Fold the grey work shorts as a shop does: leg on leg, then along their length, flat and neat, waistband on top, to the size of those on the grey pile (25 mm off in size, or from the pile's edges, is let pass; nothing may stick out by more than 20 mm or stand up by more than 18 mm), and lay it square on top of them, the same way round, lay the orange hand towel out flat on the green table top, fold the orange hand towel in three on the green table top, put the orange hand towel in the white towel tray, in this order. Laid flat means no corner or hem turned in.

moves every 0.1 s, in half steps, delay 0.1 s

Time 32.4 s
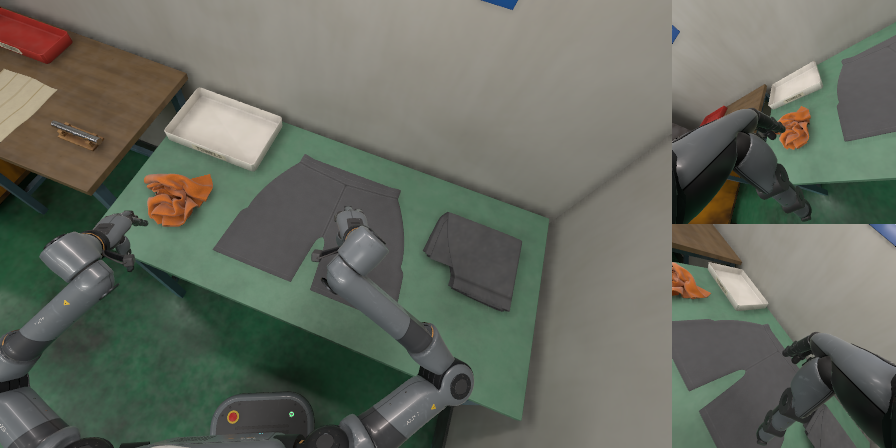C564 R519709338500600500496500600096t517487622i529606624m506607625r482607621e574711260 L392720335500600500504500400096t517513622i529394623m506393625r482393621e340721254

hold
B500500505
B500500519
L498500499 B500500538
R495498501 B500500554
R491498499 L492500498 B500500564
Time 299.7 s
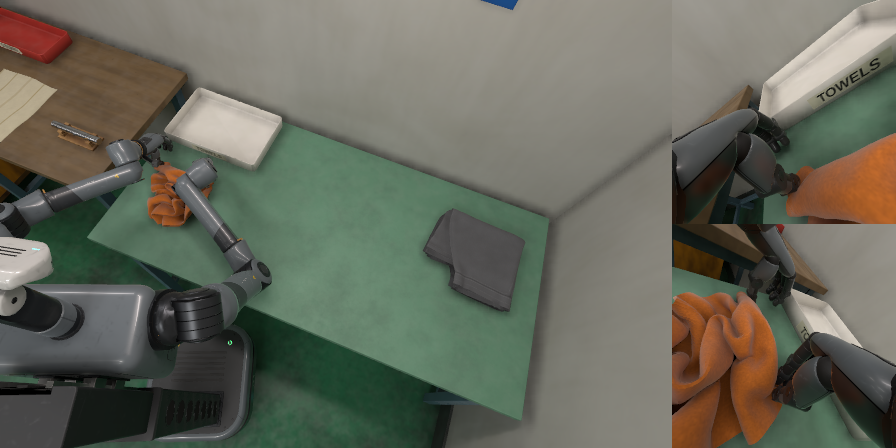C564 R403790425500600500465500594002t516533624i524551625m506553625r487547621e457765330 L363788450502599514479514403044t516483624i526423624m506423625r485423621e300732351

Rt504534486i498482492m500491495
hold
Rm500490495
hold
hold
hold
hold
hold
Lt501502500
hold
hold
R502510501
hold
Lt500501500
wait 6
R502500504498502499500
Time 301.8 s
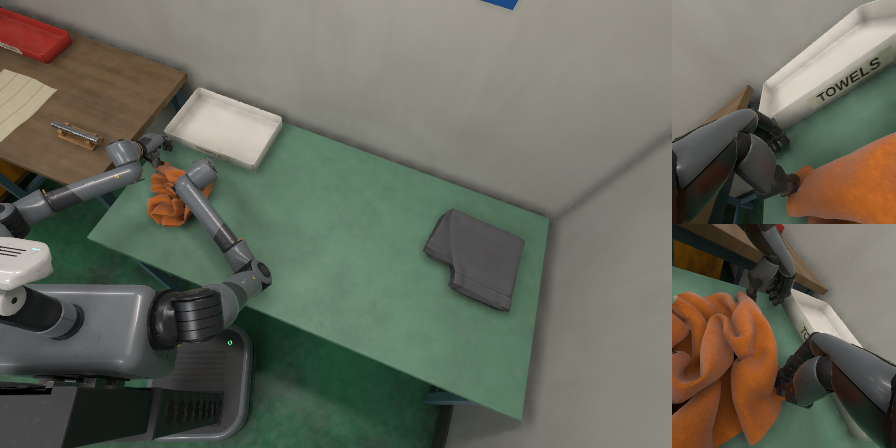C564 R403790425500600500466500594000t514541623i523546623m506554625r487547621e457765329 L363788450502599514479514403044t517484623i526423624m506423625r485423621e300732351

R502496504
R504490505498504499500
R504484505500504500500i499486493
R504480505500506500500
R508478507500506500500 L500508500
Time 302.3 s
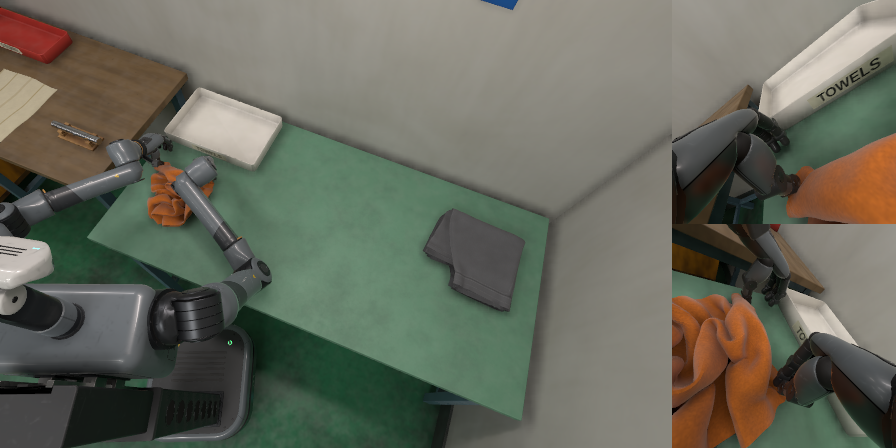C564 R404786426500600499469501595000t513543622i523547624m506551624r487547621e457765331 L363788450502599513479514403044t517484623i526423624m506423625r485423621e299732351

R510476511500510500500
R513476514500514500500
R516474516500516500500 Lt501500501
R521474519498518499500i499488493r500504500
R523476520498518499500
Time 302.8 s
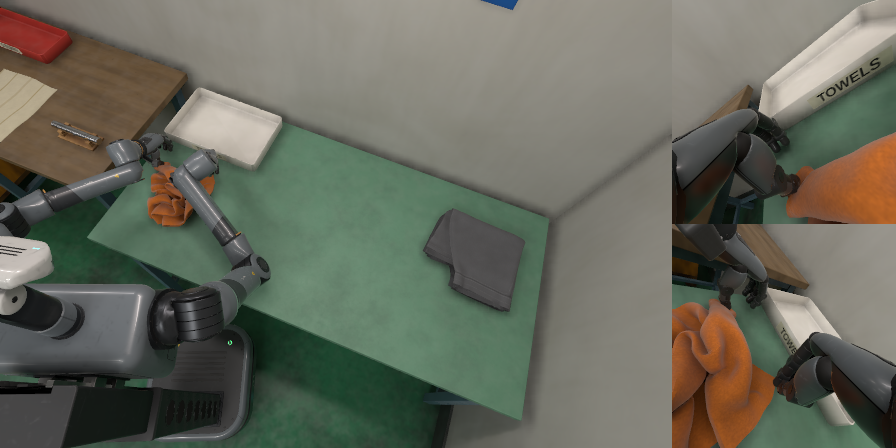C564 R409779430500600499483501599000t514544622i524547624m506551624r487549621e456762334 L363788450502599513479514403044t517484624i526423624m506423625r485423621e299732351

R523480520500518500500
R521480519500518500500t505516493i499492496m500494497
R518482520500518500500t503508497i500497499m500497499
R515486518500516500500t502500500i500501501m500499500 L498508499
R513488514501516498500t502497500i500502501m500500499
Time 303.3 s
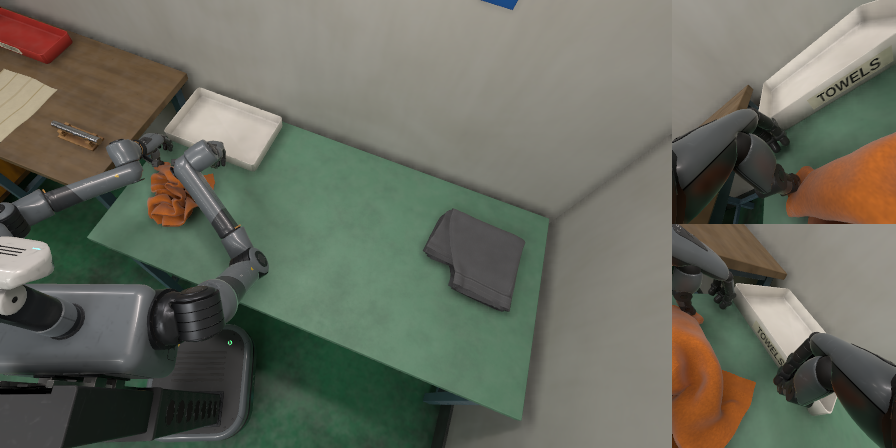C564 R414774434500600499498501600000t514543622i524550625m506552625r487551621e454760337 L363788450502599513479514403044t517483624i526423624m506423625r485423621e299732351

R512490512501514498500i500501500m500500499 Lt501501500
R510492511500512500500
R507494508500510500500
R505496507500508500500m500499500
R505498507500506500500t501501500i500499500 Lt501501500
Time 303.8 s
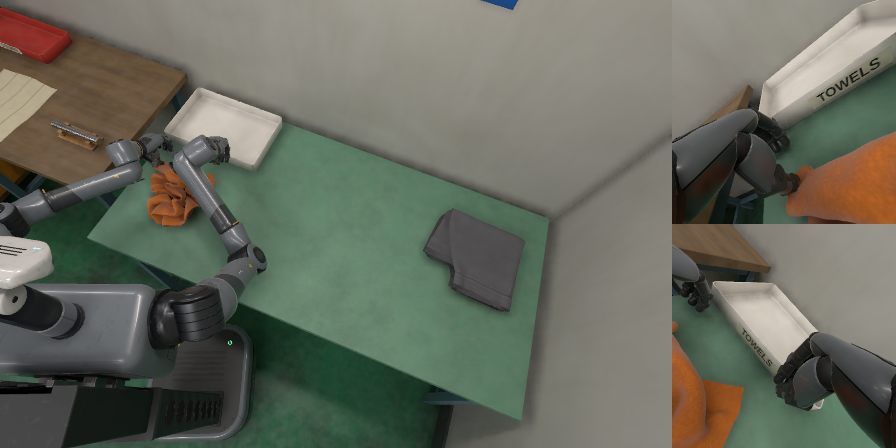C564 R416772436500600500509500600000t515540622i524552625m506552624r487551621e453759339 L363788450502599513479514403043t517483624i526423624m506423625r485423621e299732351

R504498505500504500500
hold
Rm500499500 Lt501501500
Rt501502500
R501502503i500498499
Lt501501500
R500500500r500501500
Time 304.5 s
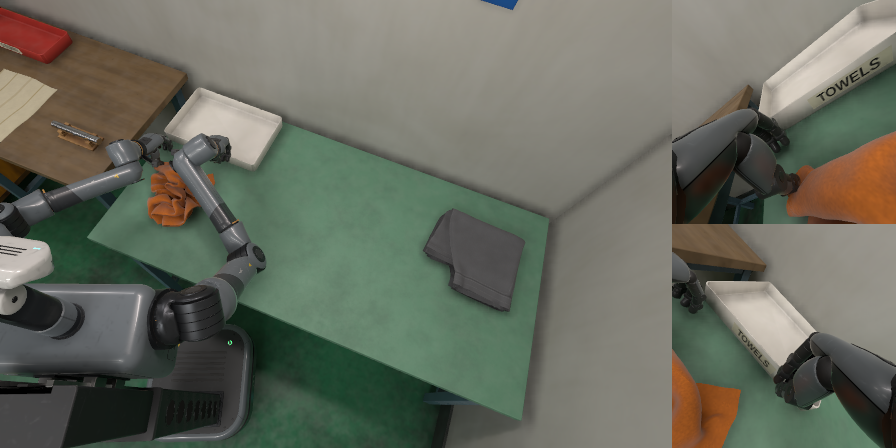C564 R417771437500600500510500599000t515540622i524551625m506552625r487551621e453758340 L363788450502599513479514403044t517483623i526423624m506423625r485423621e299732351

R498500496498500499500t501495501i501506501m500505500r499507501
R494502494498498499500t500483502i502517502m500515501r499516501
R492502493497496501500t500477501i502525501m500524500r498520500
R492502491497494501500t500481500i502517500r498520499
R491502488496492500500i501511498m500512499r499512499
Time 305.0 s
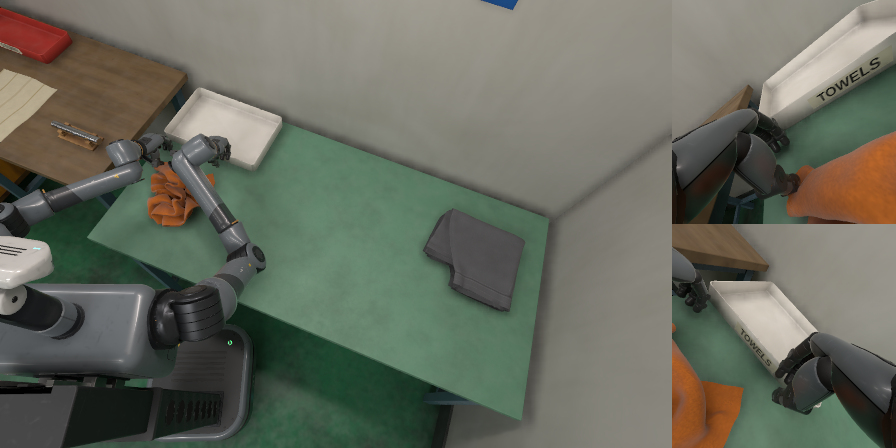C564 R415771435500600498508502600037t516520624i526573626m506573625r485572622e453759339 L363788450502599513479514403044t517483623i526423624m506423625r485423621e299732351

R489504487496492500500t501496500
R487504486496492500500r500502500
R486506485496490500500t501499500
R484508484493488500500
R483512481493486500500
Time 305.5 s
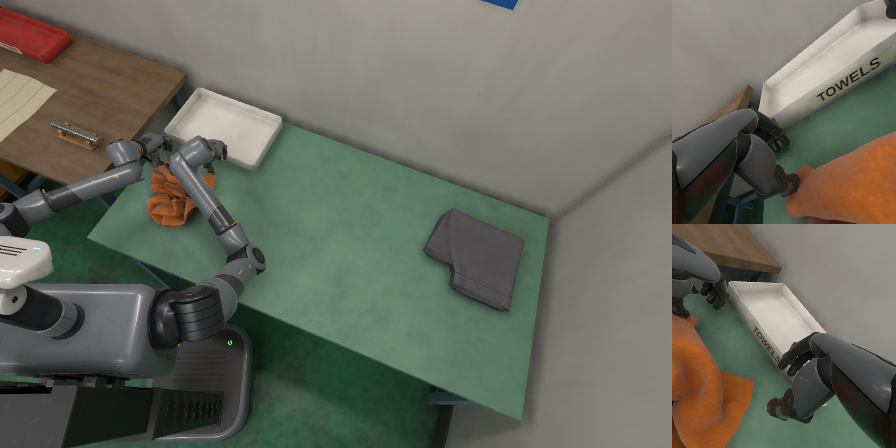C564 R412773431501600493499507600046t517516624i526578624m506578625r485578621e453760339 L363788450502599513479514403044t517483623i526423624m506423625r485423621e299732351

R483512481493486500500 Lt500502501
R482514483493486500500
R483516485493484500500
R485518486493484500500 Lt500502500
R486522487494486499500 L500508500
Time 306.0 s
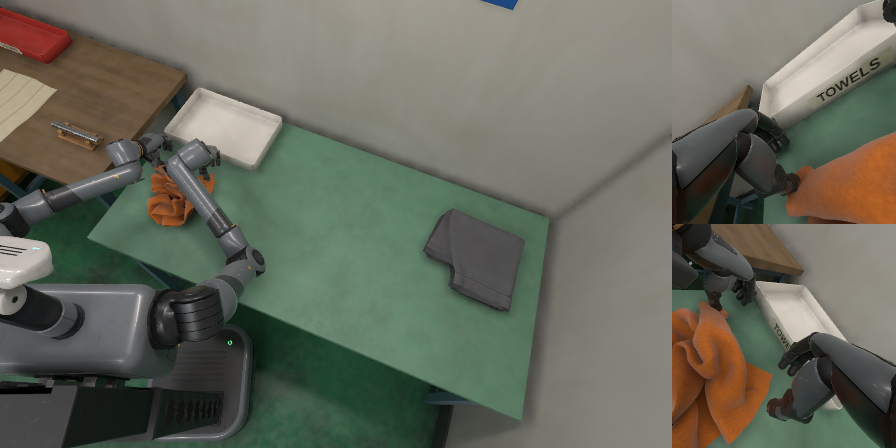C564 R407776426502599487485513598046t517515624i526578624m506578625r485578621e452761337 L363788450502599513479514403044t517483624i526423624m506423625r485423621e299732351

R486526487494486499500
R489526491496488500500
R491526495496490500500
R495524497497492498500
R498520499498494499500
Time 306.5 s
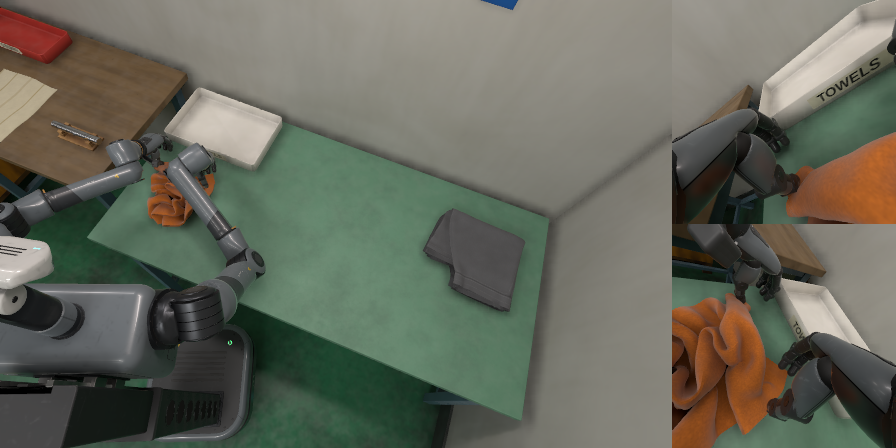C564 R405783423504599483475517595046t517515624i526578624m506578625r485578621e452761336 L363788450502599513479514403044t517484624i526423624m506423625r485423621e299732351

R499518502
R501518503
R500516500
R500514500 Lt501501500
hold
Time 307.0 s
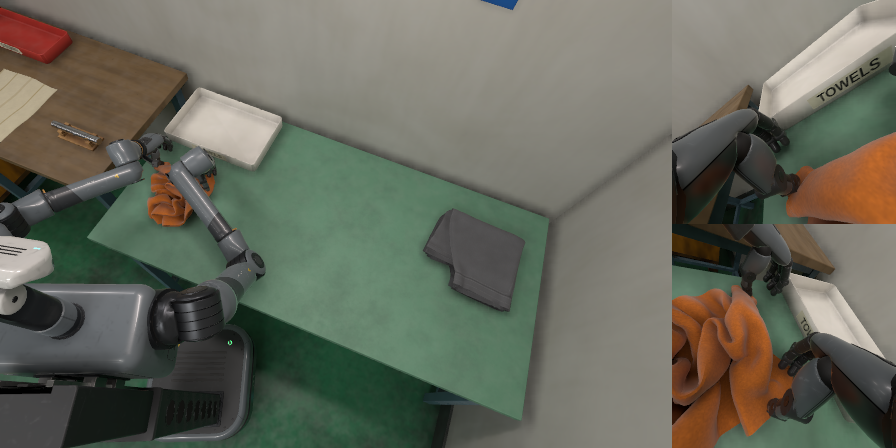C564 R405788423505598483474518595046t517515624i526578624m506578625r485578621e452762335 L363788450502599513479514403044t517484624i526423624m506423625r485423621e299732351

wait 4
R499502502
hold
hold
hold
R499502502
R499504502
R500506500
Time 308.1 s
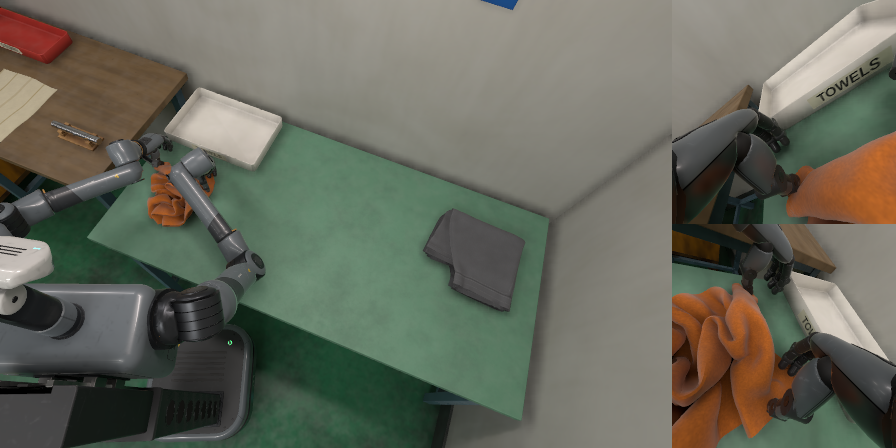C564 R404788424505598483474518595046t517515624i526578624m506578624r485578621e452762335 L363788450502599513479514403044t517484623i526423624m506423625r485423621e299732351

hold
R500506500
hold
R500506500
Ri500501501
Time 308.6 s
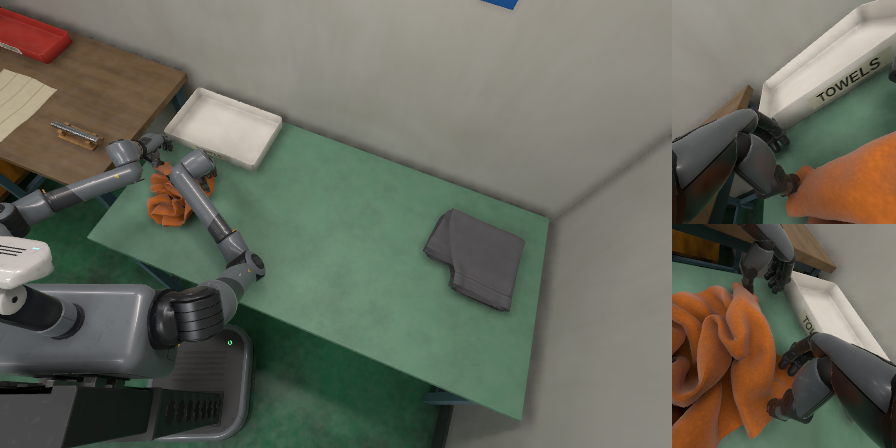C564 R404789423505599484474517595046t517515624i526577625m506578624r485578621e452763335 L363788450502599514479514403044t517483623i526423624m506423625r485423621e299732351

L500508500t501502501
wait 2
R502506501
R503506502498502499500m500501501
R507508504498504499500
R509508505498506499500
R510508506497508501500
R512508507497510501500
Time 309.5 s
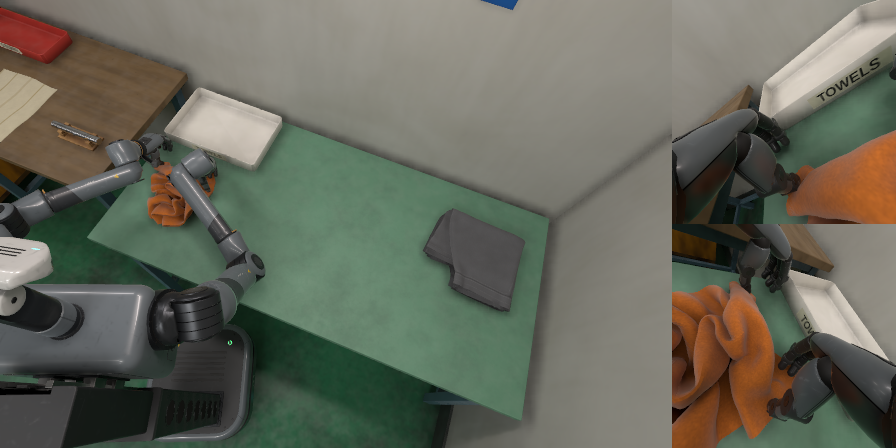C564 R406789424504599484477517596046t517515624i526577625m506578625r485578621e452763335 L363788450502599514479514403043t517483624i526423624m506423625r485423621e299732351

R516510509498512499500i500502500 Lt501503500
R517510510497514498500
R518510508497516498500
R521510508498516499500i500502500m500502500 L501510503
R521510508497516501500
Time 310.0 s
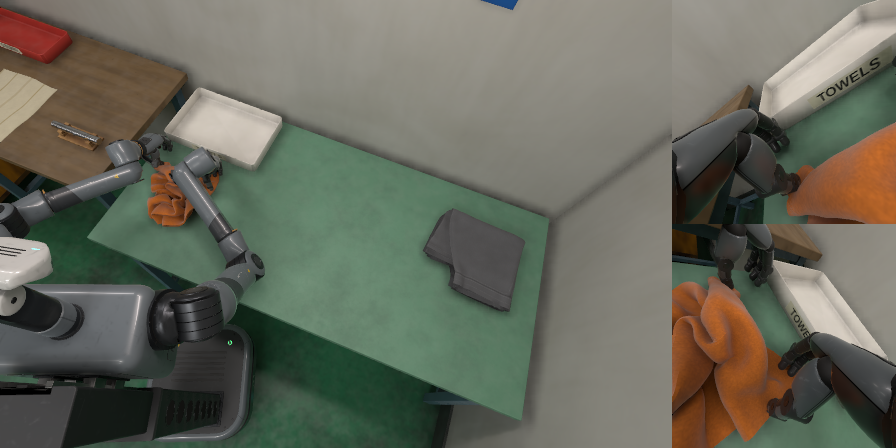C564 R409789426502599483488517598045t517515624i526577625m506577625r485578621e452763335 L363788450502599514479514403043t517483624i526423624m506423625r485423621e299732351

R523510509497518501500i500502500
R524510507497518498500 Lt500502500
R522510506497516498500
R520510505498514499500
R519510504498512499500i500503500m500502501 Lt500502500
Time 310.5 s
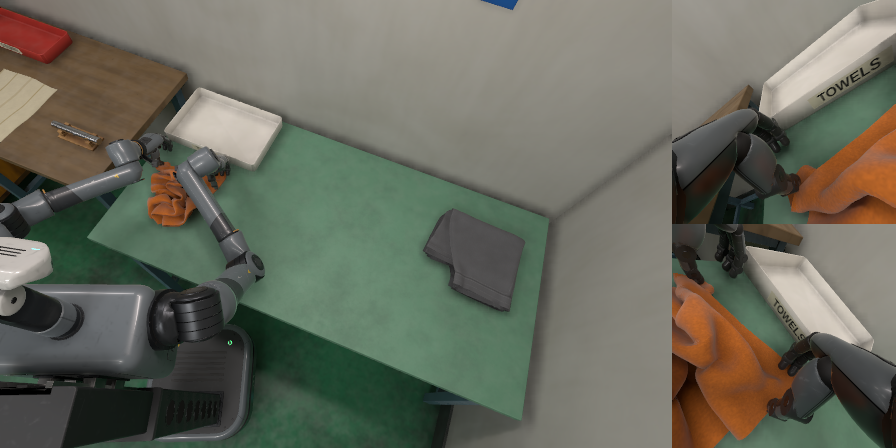C564 R415789428499599483503517599046t517515624i526577625m506578624r485578621e452763335 L363788450502599514479514403044t517484624i526423624m506423625r485423621e300732351

R517510503497510498500
R515510502496510500500
R511508502497508501500
R511510502497506501500
hold
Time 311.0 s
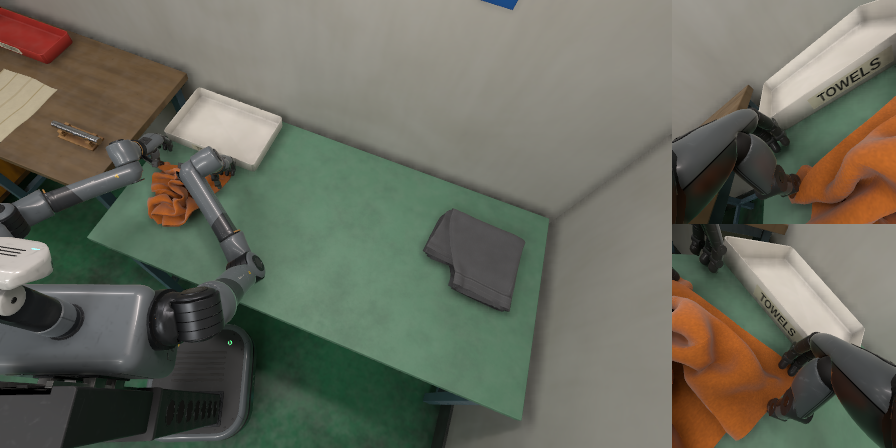C564 R417789428498599483510517598047t517515624i526579624m506578625r485578621e452763334 L363788450502599514479514403044t517484623i526423624m506423625r485423621e300732351

Ri500501501
R503510499497502498500
hold
hold
R501504503500502500500
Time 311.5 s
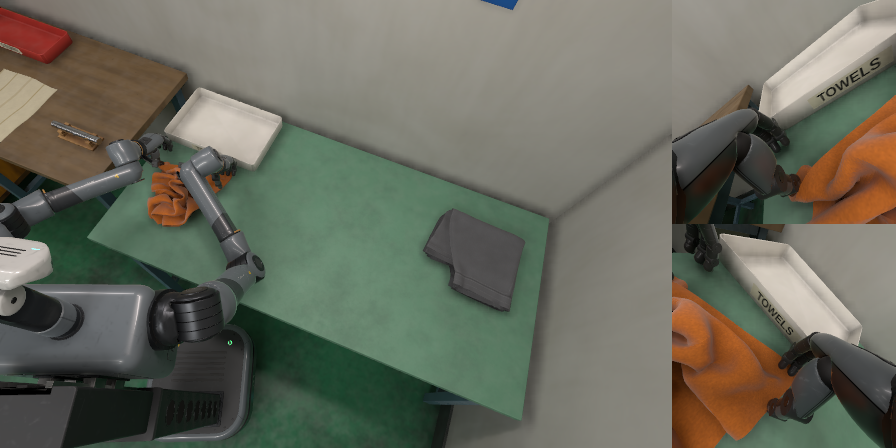C564 R418789428498599483511517598047t517515624i526579625m506578625r485578621e452763334 L363788450502599514479514403044t517484623i526423624m506423625r485423621e300732351

R501506503500504500500i500501500
R499504502500506500500i500500499
R497502501503508499500
R493502500505508499500 Lt500501501
R492502502507508500500
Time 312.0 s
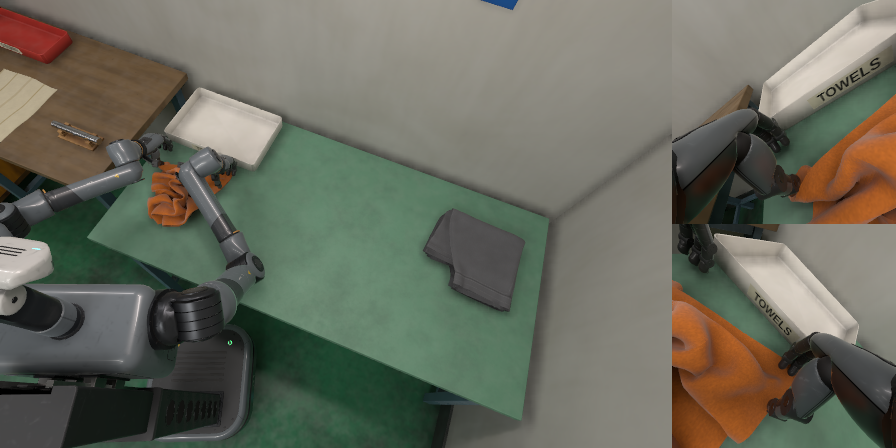C564 R417788428498599486517514598047t517515624i526578624m506579625r485578621e452764334 L363788450502599513479514403044t517484623i526423624m506423625r485423621e300732351

R490504501507510500500i500500501
R492504502508510498500
R495506501506508497500m500499500 L498508499t501501500
R497506501505506499500i500499500
R497508501505502499500 Lt501501500
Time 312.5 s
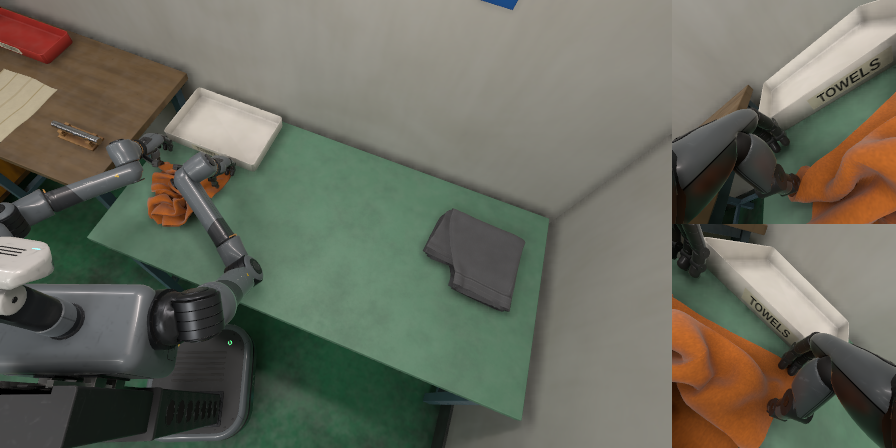C564 R416789429499600493524507597047t517515624i526578625m506579625r485578621e450765332 L363788450502599513479514403044t516483624i526423624m506423625r485423621e299732351

R498510499
R500510500m500500499 Lt501501500
R500508500500500500500
R500508500 L499510502
hold
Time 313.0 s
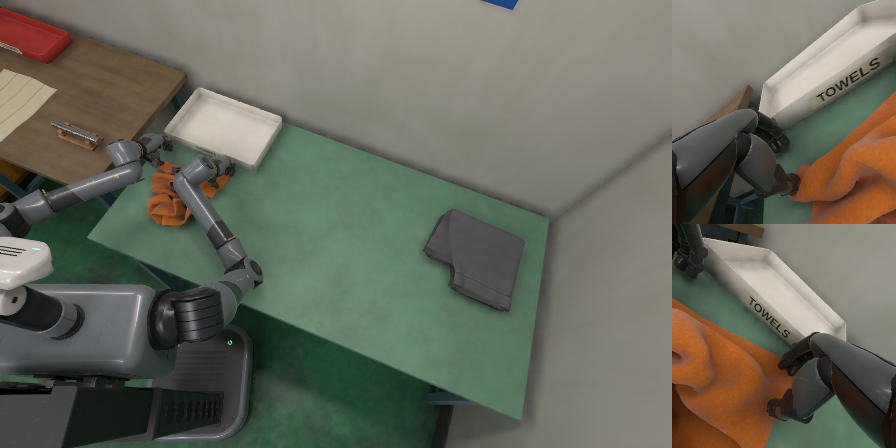C564 R415790429499600496525504597046t517515624i526577625m506578624r485578621e451766331 L363788450502599514479514403044t517483624i526423624m506423625r485423621e299732351

Rm500500501 Lt501501500
Ri500501500
R500510500
Ri500501499m500499500
hold
hold
hold
Ri500500501m500500501
Lt500501500
R499510502t499500500
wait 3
R500512500500500500500 Lt500502501
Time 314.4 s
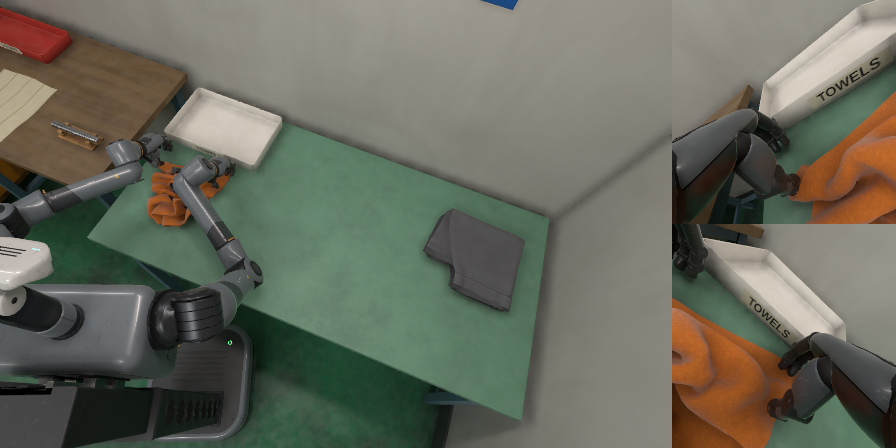C564 R415790429500600497525503597046t516515624i526577625m506578625r485578621e451766331 L363788450502599514479514403044t517483623i526423624m506423625r485423621e299732351

R500512500502500501500
R500510500502500501500t500501500
Ri500501501m500501501
R502512501t501501500 Lt500502500
Ri500502500
hold
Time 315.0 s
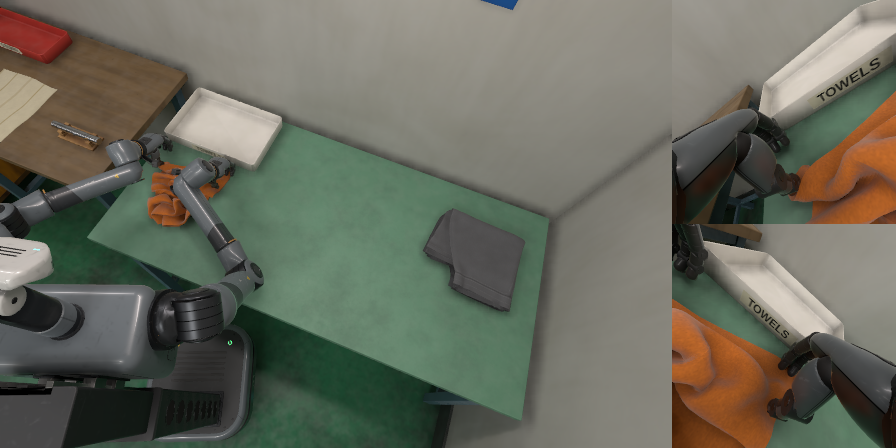C564 R415790428499600500525501597045t517516624i526577625m506578625r485578621e451767329 L363788450502599514479514403043t517483624i526423624m506423625r485423621e299732351

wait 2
R500512500t500504500i500496500m500496500r500496500
Rt500505500i500495500m500495500r500495500
Rm500495500r500495500
R501512498t500504500i500495500m500495500r500495500
R499512497t500504500i500495500m500495500r500495500
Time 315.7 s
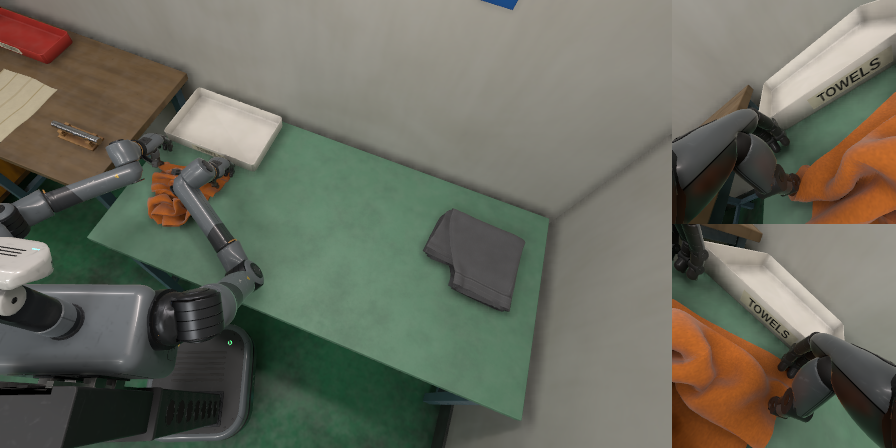C564 R415790428499600500525501597037t516519624i526573625m506572625r485572621e451767329 L363788450502599514479514403044t517483624i526423624m506423625r485423621e299732351

R500512496t500504500i500495500m500495500r500495500
Rt500505500i500495500m500495500r500495500
Rt501505500i499495500m500495500r500495500
R501512498t500505500i499495500m500496500r500495500
Rt500505500i499494500m500496500r500494500
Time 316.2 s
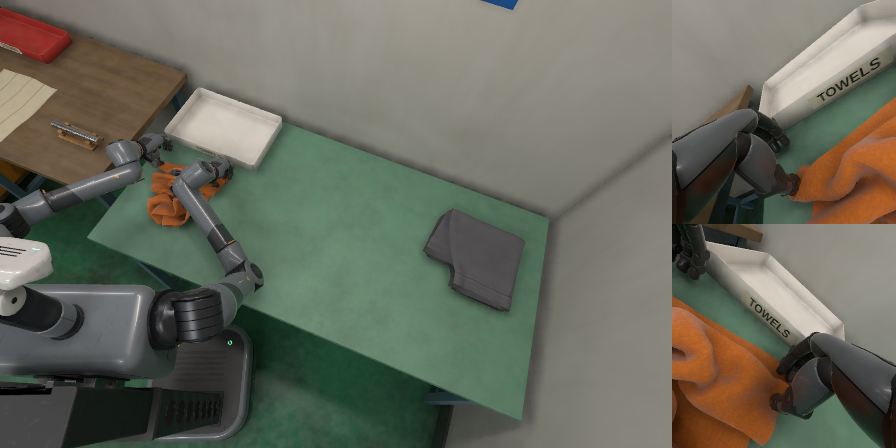C564 R415790428499600499525501597023t516525624i525565625m506564624r486563621e451767329 L363788450502599514479514403044t517483624i526423624m506423625r485423621e299732351

R501514498t500505500i499494500m500496501r500494500
R501512498t500506500i499494500m500496501r501494500
R502512497t500506500i499494500m500495500r501494500
Rt500506500i499494500m500494500r501494500
R501512498t500506500i499493500m500495500r501494500
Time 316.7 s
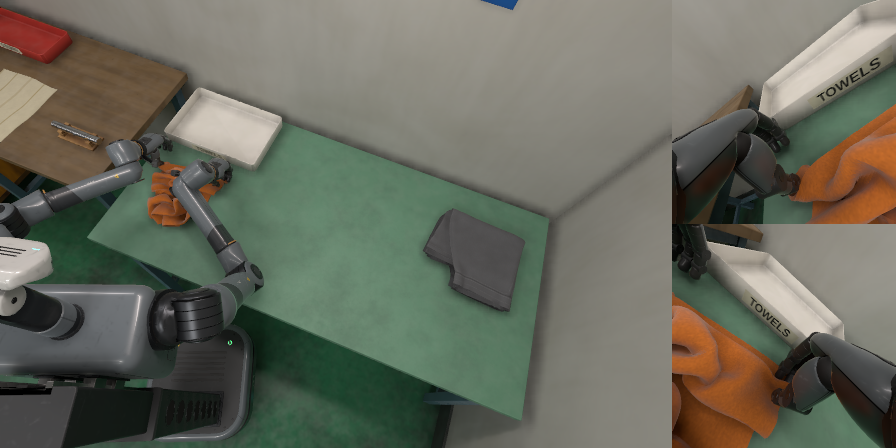C564 R415790427499600499525501597011t516531624i524558625m506557625r487555621e451767328 L363788450502599514479514403044t517483624i526423624m506423625r485423621e299732351

R499514497t500507499i499492499m500495500r501494500
R499514497t501508499i499491498m500494499r500495499 Lt500503500
R501512498t501503499i500496498m500494499
Rt501506499i500495499m500498499
Rt502517495i499490497m500495498r500499500
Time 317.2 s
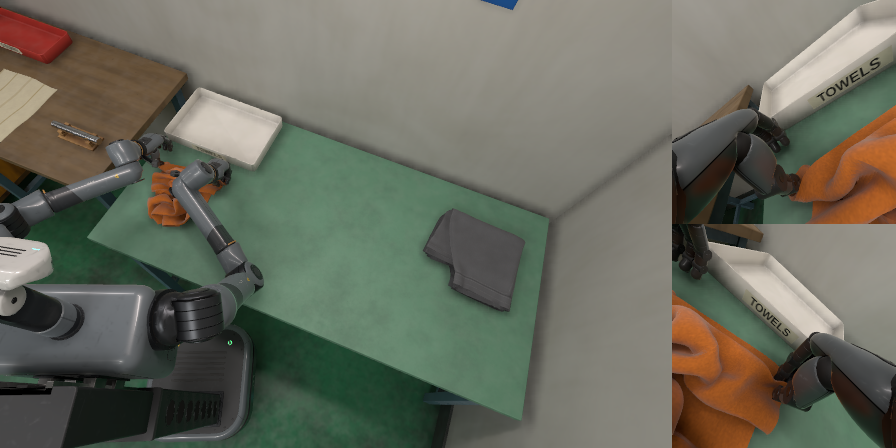C564 R415790427499600499525501597005t516532624i524554625m506553625r487548621e451767328 L363788450502599514479514403044t517484623i526423624m506423625r485423621e299732351

Rt503527490i499484494m500493496 L500510500t500502500
Rt504533486i498481491m500490495
hold
hold
R502504501 L499502502t500507501i500496501m500496500r500496500
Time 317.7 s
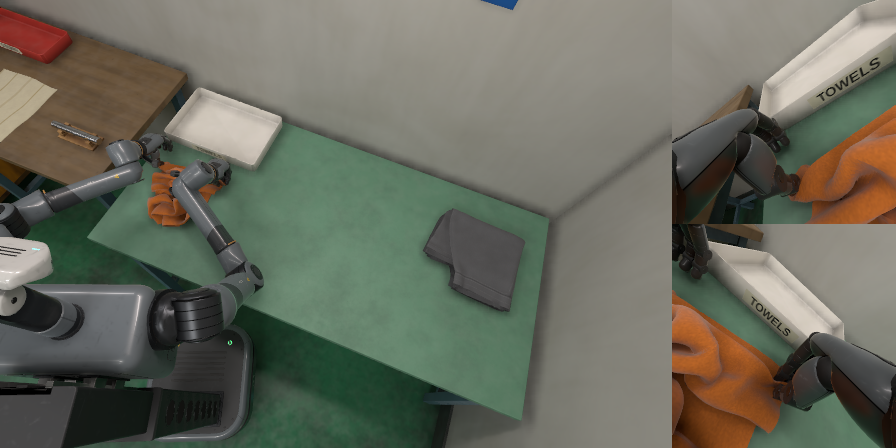C564 R415790427499600499525501597002t516534624i524552625m506554625r487548621e451767328 L363788450502599514479514403044t517483623i526423624m506423625r485423621e299732351

R502496501 L501494503t500514501i501490501m500490500r499490500
R502490501 L500488504t500519500i501488500m500488500r499488500
R500482500 L498482503t500516499
R500478500 L497478501
R500476500 L498478499t500498500
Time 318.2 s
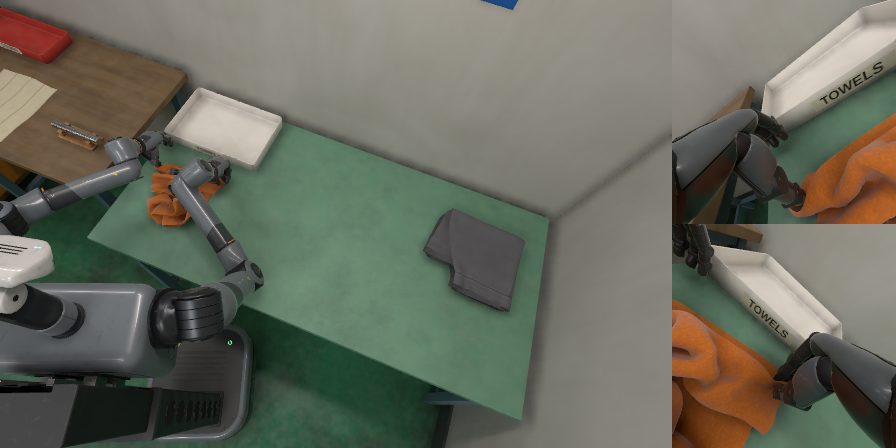C564 R415786427499600498525502597002t516535624i524552625m506554625r487548621e451767329 L363784451502599514479514403077t517504623i527410625m506410625r484410621e299730351

R500476500 L497478501t500494500
R500476500 L497478501t500493500
R500474500 L496478500499500497500
R498470499 L494478499500500496500
R498466499503498499500 L490476497500498493500
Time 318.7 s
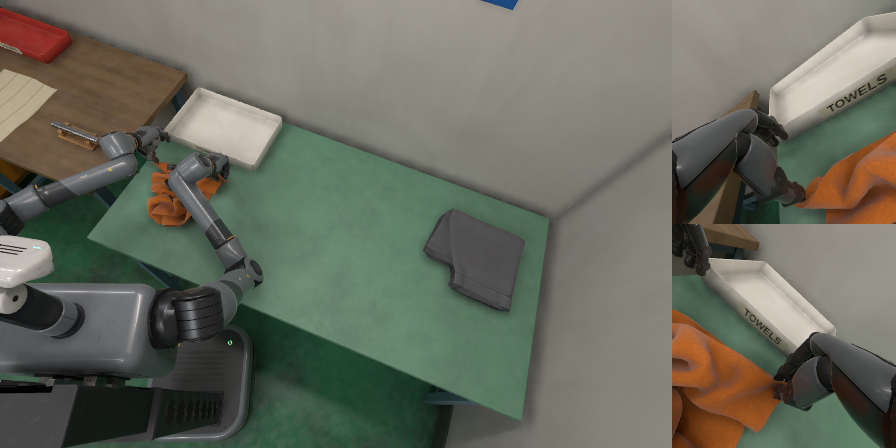C564 R415778427499600499525501597002t516535624i524552625m506554625r487548621e451765332 L362778451505599514480514403069t517496623i527410625m506410625r484410621e296728351

R499464497505498499500 L488476493500498488500
R500464496507498500500 L484476491499498486500
R497460494509498501500 L479476488497498485500
R495458493509498501500 L475474483497498485500
R493454492510498499500 L473474479497498485500
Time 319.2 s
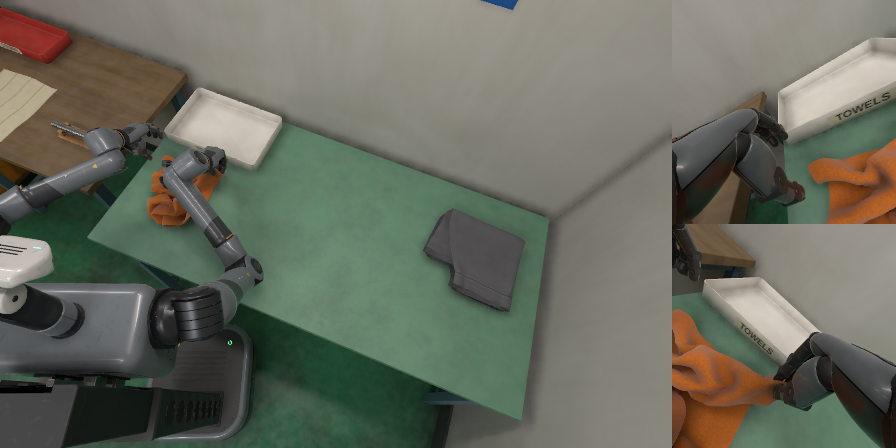C564 R414769426499600505523495597002t516535624i524552625m506554625r487548621e451765332 L357772448516598512484515403069t517496623i527410625m506410625r484410621e289727346

R492450491510498499500 L471474478498498483500e460484474
R493448489510496499500 L467472476499498481500
R491446488512496500500 L467474474498496480500
R491444488512498500500 L469472473498496480500
R489442487512498500500e506490510 L473474475498498480500
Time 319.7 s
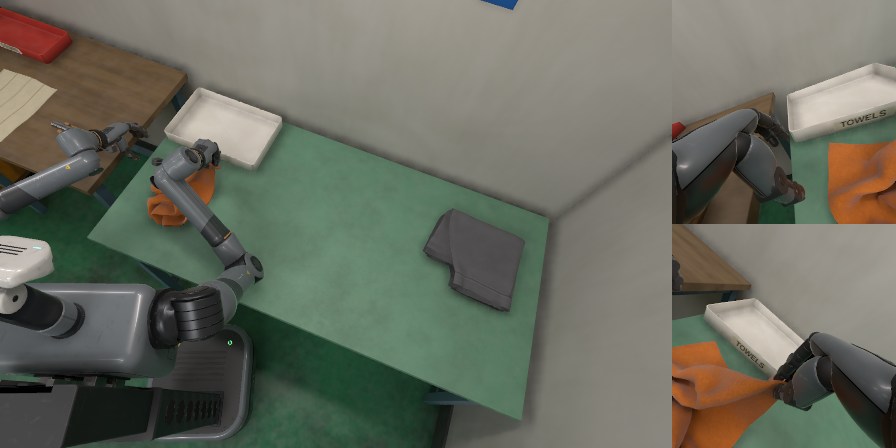C564 R412755423500599516520485597002t516535624i524552625m506554625r487548621e451764334 L350765442533594512489516402069t517496623i527410625m506410625r484410621e278724338

R492440486514496499500 L473472475496498479500
R492438486514496499500 L473472475497498477500
R491436488514496499500 L474472473497498477500
R489434487517496498500 L472472472495498476500
R489434487517494498500 L474472473495498476500
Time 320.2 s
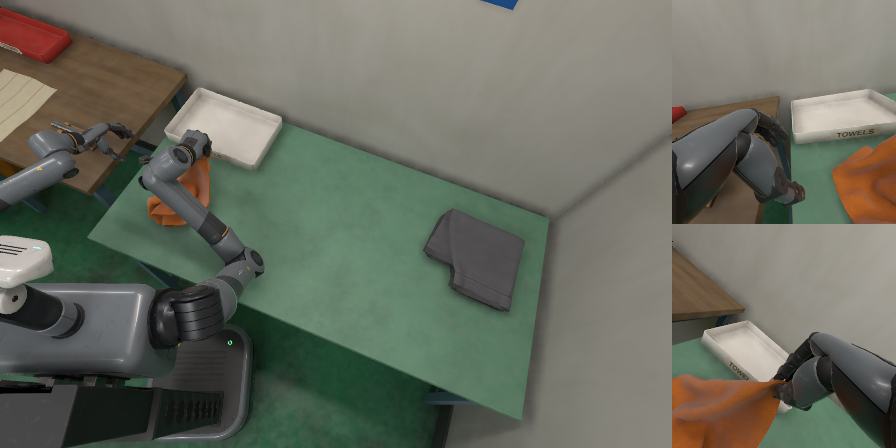C564 R409737420500595530517471594002t516535624i524553625m506554625r487548621e451761338 L343757435551585510495514401069t517496623i527410625m506410625r484410621e269719328

R491436488517494498500 L475476472495498476500
R491434488517496498500 L478476471495498476500
R490432485517496498500 L478476471495498476500
R489434487517496498500 L479478472495498476500
R491436488516496500500 L484480472495498476500
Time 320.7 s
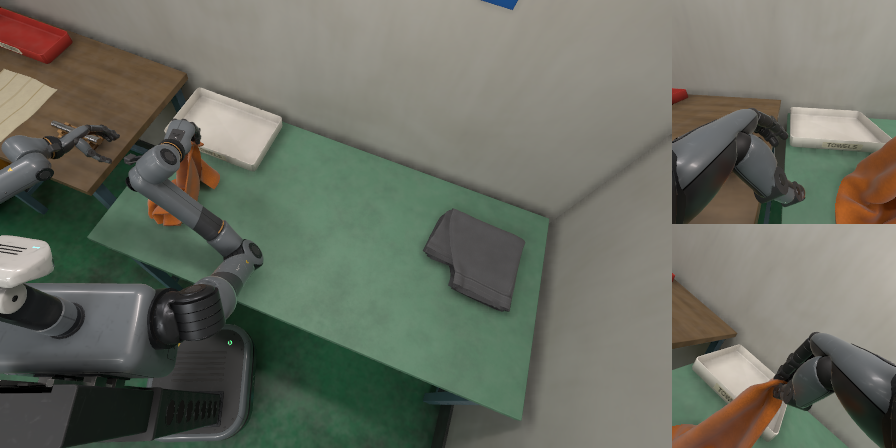C564 R406718417500589546511455588002t516535624i524553625m506554625r487548621e450756342 L336749426570571507500510401069t517496623i527410625m506410625r484410621e263714318

R493436489516496500500e500476523 L487480474497498477500
R492436491515496497500 L488482477497500477500
R492438491515496497500 L490484478497500477500
R492440491514496499500 L490486478497502477500
R493444492513496498500 L491488476498502480500
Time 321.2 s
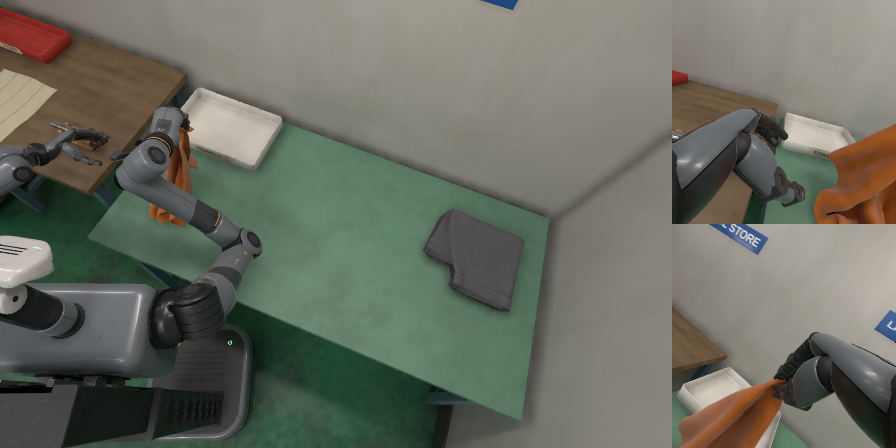C564 R404701415499582557508443582002t516536624i524553625m506554626r487548621e449750348 L334744420583555506502507400069t517496623i527410625m506410625r484410621e260712310

R493446492513496498500 L494488478497502482500
R495448493513496498500 L495488481497502482500
R494450494511498497500 L494490483497502482500
R494454494511498497500 L496492484497500482500
R494456494510498499500 L496492484497500485500e498514483
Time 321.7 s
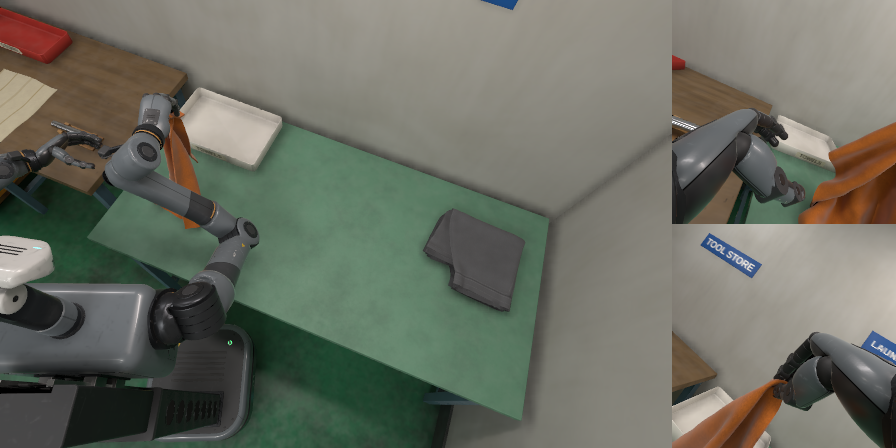C564 R402687414500575566504434575001t516536624i524553626m506554626r487548621e448743353 L332741415591541504503504400069t517496623i527410625m506410625r484410621e259715305

R494458494510496499500 L497492485499502486500e499514486
R496462495508496498500 L498492487499502486500
R496464495508498498500 L497494489498500487500
R496468495507498500500i498480491 L497496489498500487500
R498470496507498500500 L498496487497502489500
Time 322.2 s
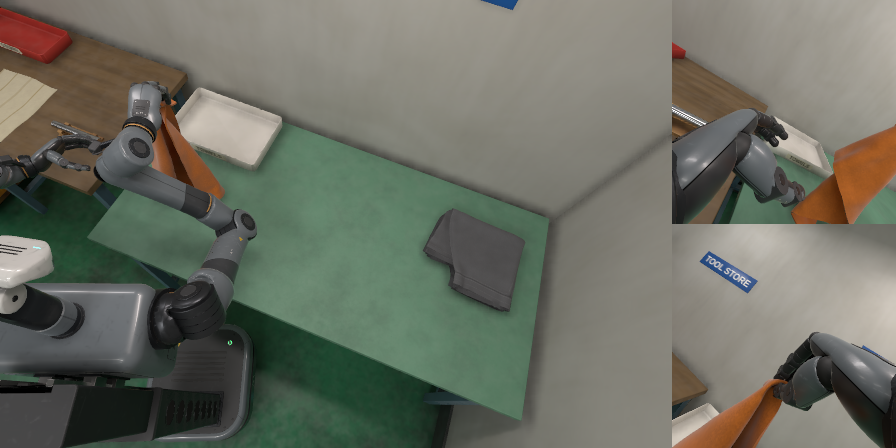C564 R401678413499571570501430571001t516536624i524553626m506554626r487548621e446738357 L332739412595530504503502400069t517496623i527410625m506410625r484410621e259719301

R498472496507498500500 L499496490499502490500
R498474496505500499500 L500496493499500490500
R498478496505500499500 L500498493498500492500
R497478498505498499500e505484507 L500498493500500493500
R498478499504498500500 L500498493500500493500
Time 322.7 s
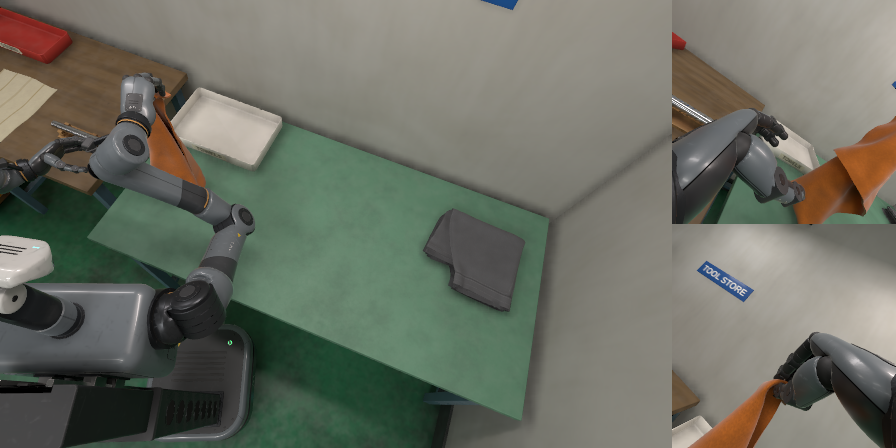C564 R400671413499567574500426567001t517536624i524553626m506554626r487548621e446734359 L331738410597522503503501400069t517496623i527410625m506410625r484410621e259723298

R499480497504498500500 L501498494500502493500
R498482496 L501496494500502493500
R499484497504500498500 L500498493499500495500
R500490500503500499500
hold
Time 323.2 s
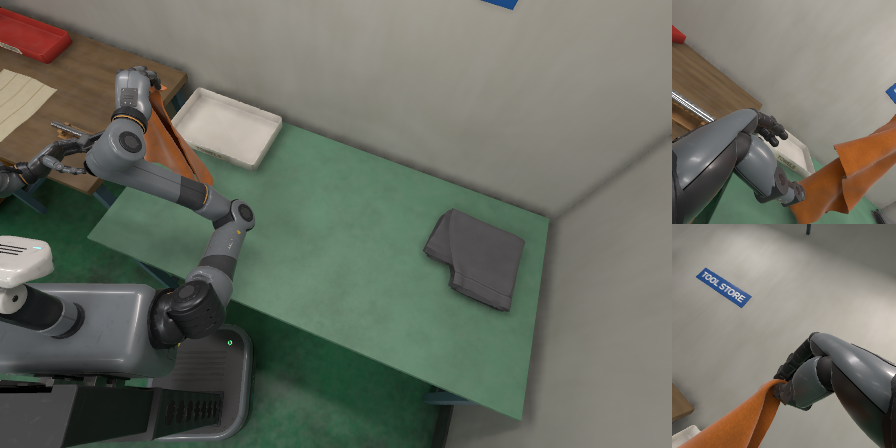C564 R399667412499565576499424565001t517536624i524553626m506555626r487548621e446731360 L331737408598517502502500400069t517496623i527410625m506410625r484410621e259726297

hold
hold
hold
hold
hold
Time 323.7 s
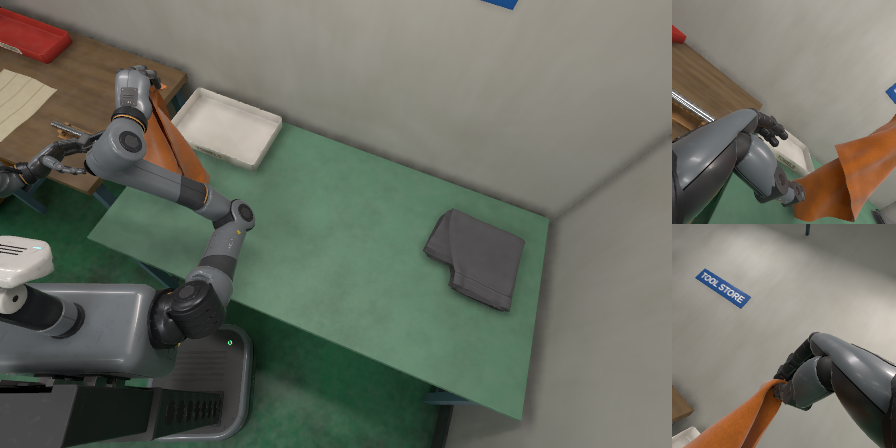C564 R399667412499565576499424565001t517536624i524553626m506555626r487548621e446731360 L331737408598518502502500400069t517496623i527410625m506410625r484410621e259726297

hold
hold
hold
hold
hold
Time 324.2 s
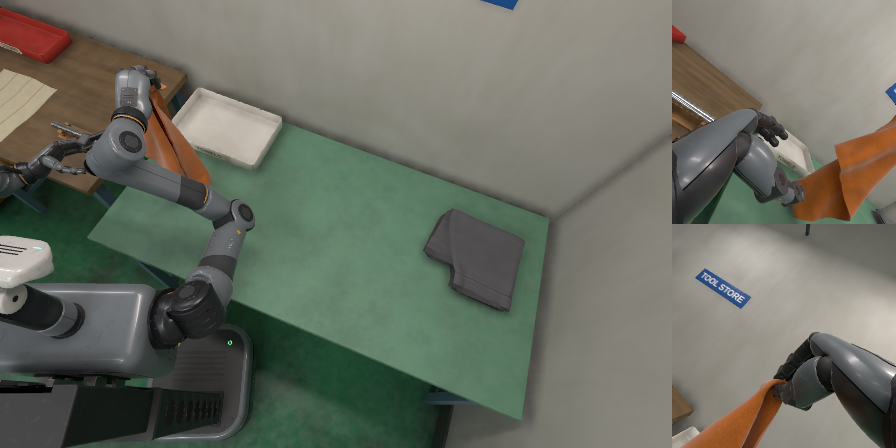C564 R399667412499565576499424565001t517536624i524553626m506555626r487548621e446731360 L331737408598518502502500400069t517496623i527410625m506410625r484410621e259726297

hold
hold
hold
hold
hold
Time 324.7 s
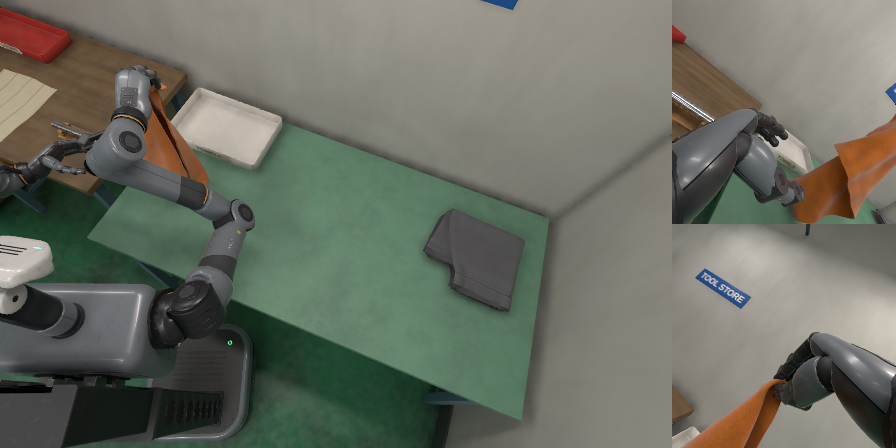C564 R399667412499565576499424565001t517536624i524553626m506555626r487548621e446731360 L331737408598518502502500400069t517496623i527410625m506410625r484410621e259726297

hold
hold
hold
hold
hold
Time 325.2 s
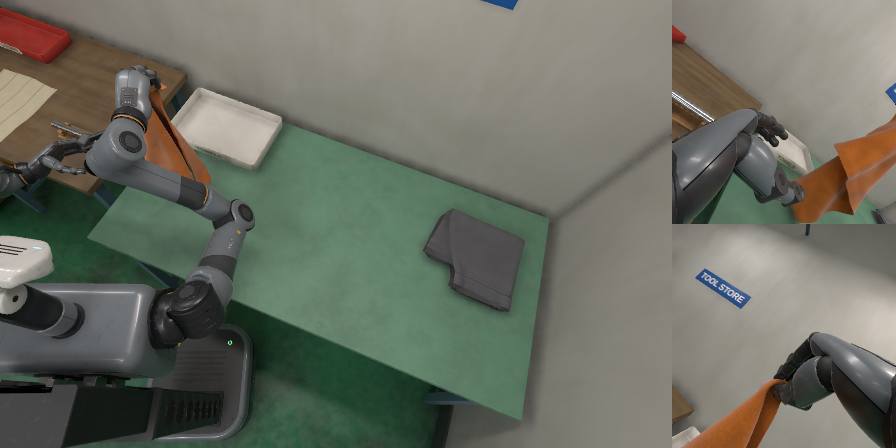C564 R399667412499565576499424565001t517536624i524553626m506555626r487548621e446731360 L331737408598518502502500400069t517496623i527410625m506410625r484410621e259726297

hold
hold
hold
hold
hold
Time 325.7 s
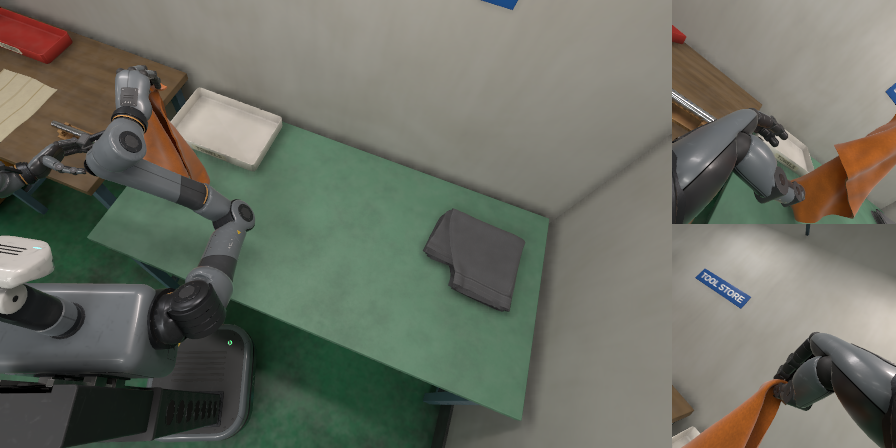C564 R399667412499565576499424565001t517536624i524553626m506555626r487548621e446731360 L331737408598518502502500400069t517496623i527410625m506410625r484410621e259726297

hold
hold
hold
hold
hold
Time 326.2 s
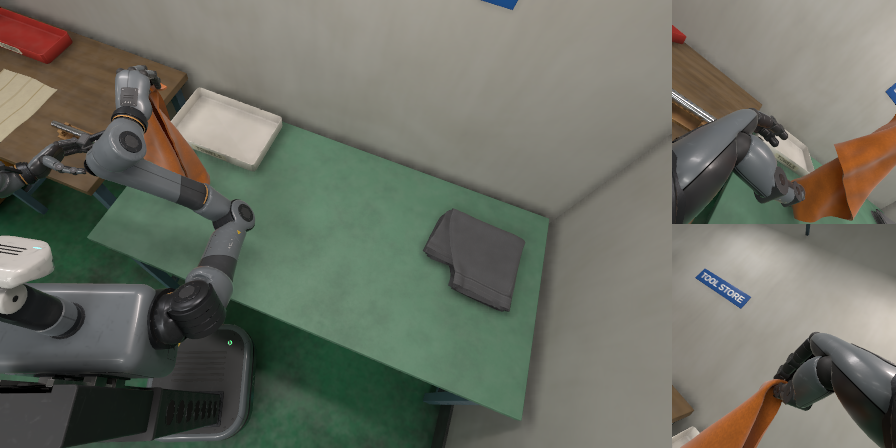C564 R399667412499565576499424565001t517536624i524553626m506555626r487548621e446731360 L331737408598518502502500400069t517496623i527410625m506410625r484410621e259726297

hold
hold
hold
hold
hold
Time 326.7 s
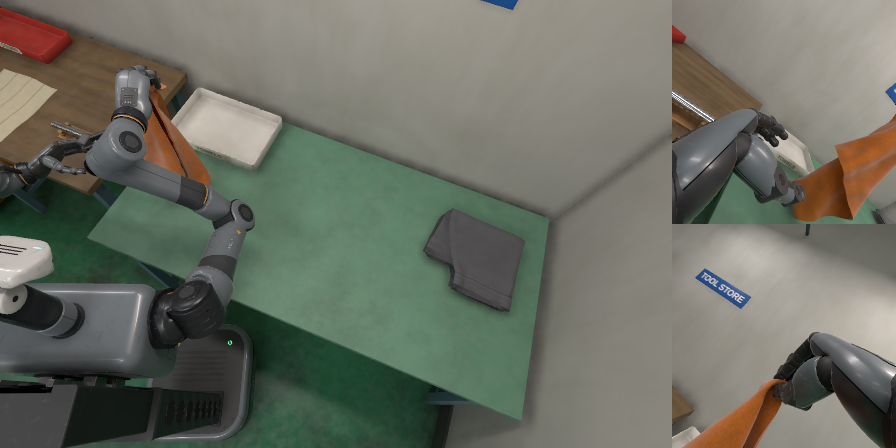C564 R399667412499565576499424565001t517536624i524553626m506555626r487548621e446731360 L331737408598518502502500400069t517496623i527410625m506410625r484410621e259726297

hold
hold
hold
hold
hold
